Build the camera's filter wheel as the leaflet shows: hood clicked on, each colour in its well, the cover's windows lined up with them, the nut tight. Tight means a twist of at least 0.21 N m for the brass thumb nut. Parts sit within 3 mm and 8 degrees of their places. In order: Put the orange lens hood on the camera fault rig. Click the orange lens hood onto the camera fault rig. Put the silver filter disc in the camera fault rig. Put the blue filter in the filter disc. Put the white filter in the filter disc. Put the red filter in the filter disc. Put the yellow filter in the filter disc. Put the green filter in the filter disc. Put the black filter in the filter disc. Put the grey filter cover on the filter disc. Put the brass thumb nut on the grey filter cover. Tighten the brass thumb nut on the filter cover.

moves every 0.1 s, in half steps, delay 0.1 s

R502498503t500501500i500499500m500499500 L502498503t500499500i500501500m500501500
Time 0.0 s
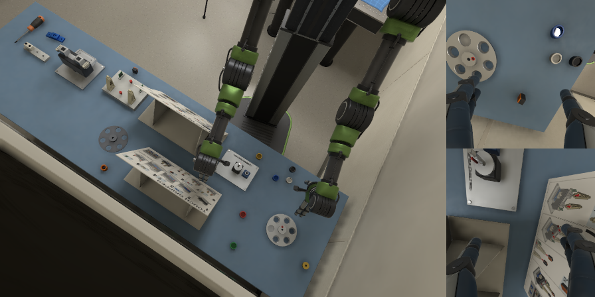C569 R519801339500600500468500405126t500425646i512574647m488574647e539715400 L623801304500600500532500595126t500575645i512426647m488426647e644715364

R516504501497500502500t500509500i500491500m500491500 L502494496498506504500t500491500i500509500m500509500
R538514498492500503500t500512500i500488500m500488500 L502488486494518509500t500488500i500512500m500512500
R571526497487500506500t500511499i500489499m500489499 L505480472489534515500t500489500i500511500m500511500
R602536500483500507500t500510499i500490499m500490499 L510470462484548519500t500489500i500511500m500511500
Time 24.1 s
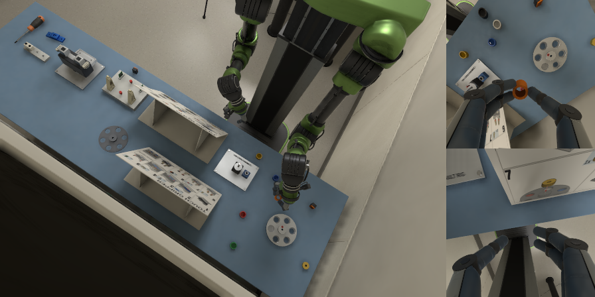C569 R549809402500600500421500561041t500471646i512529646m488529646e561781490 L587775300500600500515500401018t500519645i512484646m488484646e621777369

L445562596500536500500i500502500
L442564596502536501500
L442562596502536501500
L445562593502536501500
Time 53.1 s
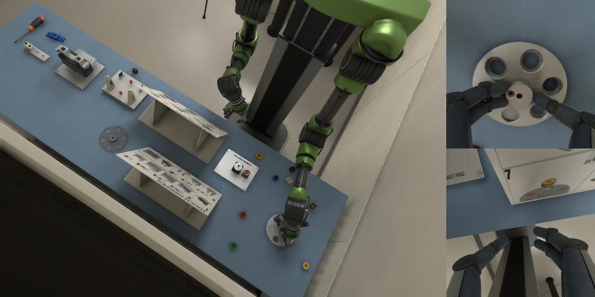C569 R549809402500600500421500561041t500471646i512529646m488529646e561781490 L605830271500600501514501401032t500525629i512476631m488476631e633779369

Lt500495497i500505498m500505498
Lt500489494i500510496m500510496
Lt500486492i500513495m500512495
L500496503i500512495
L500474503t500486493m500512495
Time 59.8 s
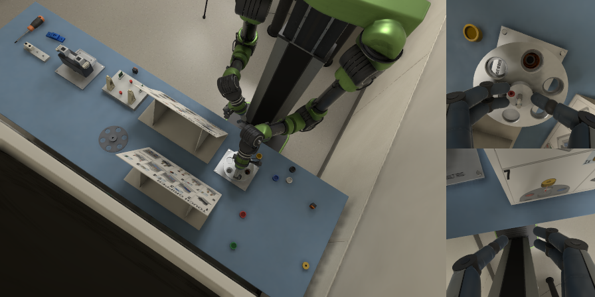C569 R549809402500600500421500561041t500471646i512529646m488529646e561781490 L554815342502600503468503405029t500523628i512477630m488477630e632785395

hold
L502502501t500494498i500507497m500507497
Lt500500501i500501500m500501500
Lt500502500i500499500m500499500
Lt500503500i500497500m500497500
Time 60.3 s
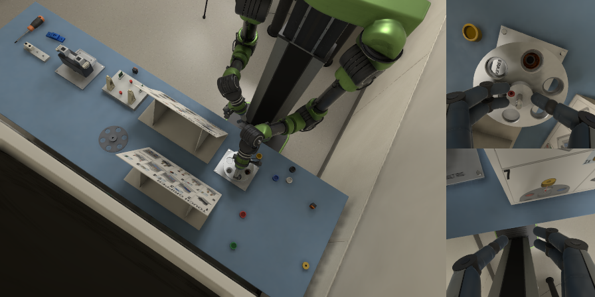C569 R549809402500600500421500561041t500471646i512529646m488529646e561781490 L554815342502600503468503405030t500524628i512476631m488477630e632785395

Lt500504500i500496500m500496500
Lt500506501i500494500m500494500
Lt500507502i500496500
Lt500508502
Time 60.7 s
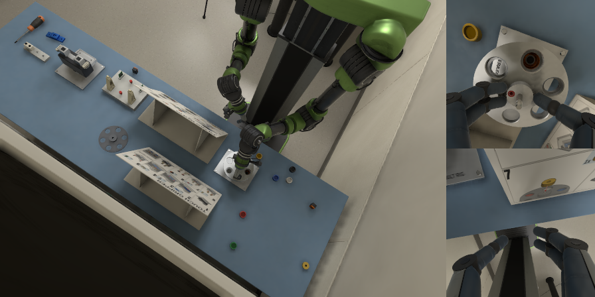C569 R549809402500600500421500561041t500471646i512529646m488529646e561781490 L554815342502600503468503405037t500527628i512472631m488473631e632785395

Lt500507502
Lt500506502
L502488501t500505502
L502464501500500500500t500505502
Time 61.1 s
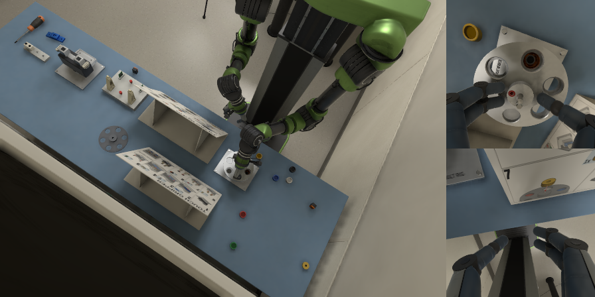C569 R549809402500600500421500561041t500471646i512529646m488529646e561781490 L554815342501600502468503405045t500532629i512470631m488470631e632785395

L503436503499500502500
L503414503496500502500t500498500
L505416504496500502500t500496499
L503432505496500502500t500496499
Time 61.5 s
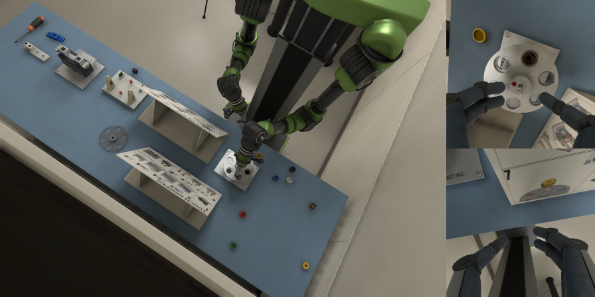C569 R549809402500600500421500561041t500471646i512529646m488529646e561781490 L554807342501600502468502405049t500536630i512470631m488470631e630785394

L502454504
hold
hold
L503496500
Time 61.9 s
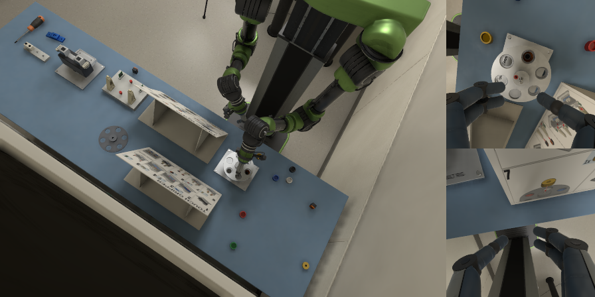C569 R549809402500600500421500561041t500471646i512529646m488529646e561781490 L554798342500600500468500405045t500532629i512470631m488470631e628784393

hold
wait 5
Lt500505506i500495505m500495505
Lt500519515i500481514m500481514
Lt500533516i500466516m500467516
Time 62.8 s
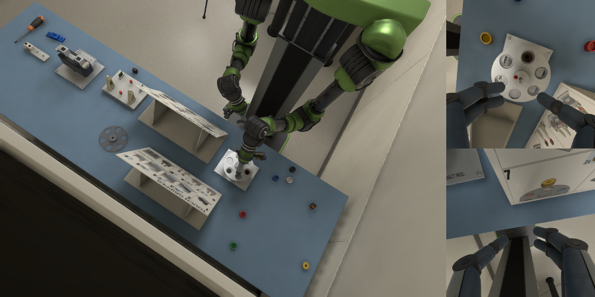C569 R549809402500600500421500561041t500471646i512529646m488529646e561781490 L554798342500600500468500405048t500533631i512469632m488468632e627784393

Lt500533509i500464509m500465509
Lt500520503i500477502
Lt500512499i500490499m500489499
hold
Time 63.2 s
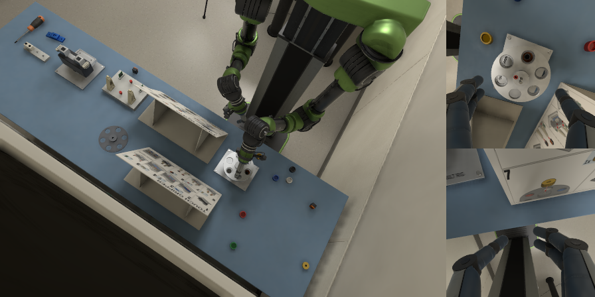C569 R549809402500600500421500561041t500471646i512529646m488529646e561781490 L554798342500600500468500405123t500570646i512429647m488430647e627784393

Li500499500m500499500
L506500502500498500500t500496500i500505500m500506501
L525506498500496500500t500488500i500512500m500513500
L552514492500492500500t500488500i500512500m500512500
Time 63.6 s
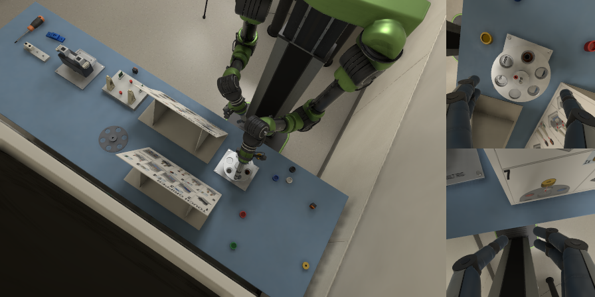C569 R549809402500600500421500561041t500471646i512529646m488529646e561781490 L554798342500600500468500405126t500575645i512426646m488426646e627784393

L587526483500486500500t500489500i500511500m500511500
L613534477499482502500t500489500i500511500m500512500
L629540475499480502500t500489500i500511500m500512500
L636542476500480500500t500489500i500511500m500511500
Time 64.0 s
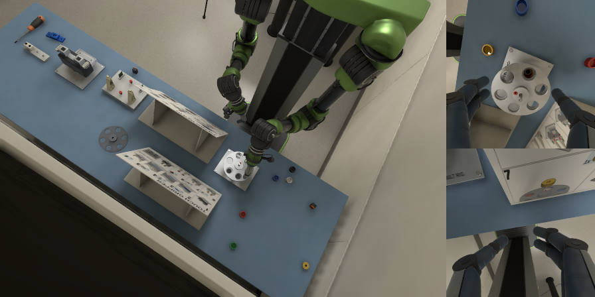C569 R549809402500600500421500561041t500471646i512529646m488529646e561781490 L563801340500600500473500404102t500561646i512441647m488441647e636785396

L636542476500480500500t500489500i500511500m500512500
L633542476498480499500t500489500i500512500m500512500
L620540478498482499500t500489500i500512500m500512500
L602538481498484499500t500489500i500512500m500512500
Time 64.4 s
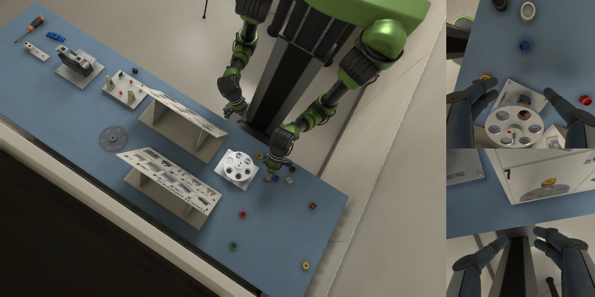C569 R549809402500600500421500561041t500471646i512529646m488529646e561781490 L588808336499600500485500401070t500545646i512457647m488458647e650786406

L573534487498488499500t500488500i500511500m500506500
L545530491498492499500t500495500i500505500m500505500
L522520496i500501500m500501500
L508512499t500494498i500505499m500507499
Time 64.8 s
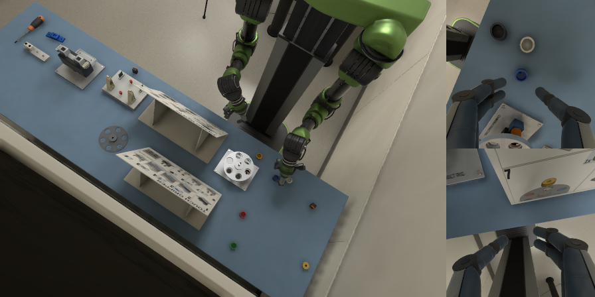C569 R549809402500600500421500561041t500471646i512529646m488529646e561781490 L601814333500600500493500400048t500533646i512469647m488468647e655785414

Lt500497500i500502500m500503500
Lt500492498i500506499m500505499
Lt500501500i500500501m500499500
Li500499500m500499500
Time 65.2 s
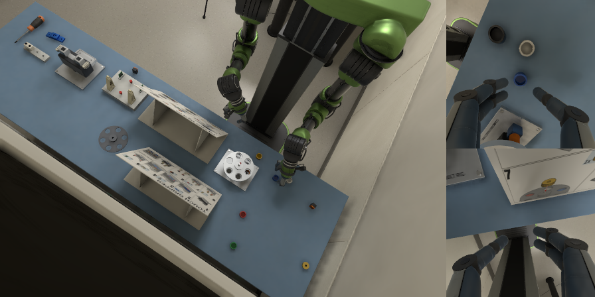C569 R549809402500600500421500561041t500471646i512529646m488529646e561781490 L603816333500600500494500400039t500528645i512472646m488473646e655784415

Lt500503501
hold
hold
L501512498
L501526498
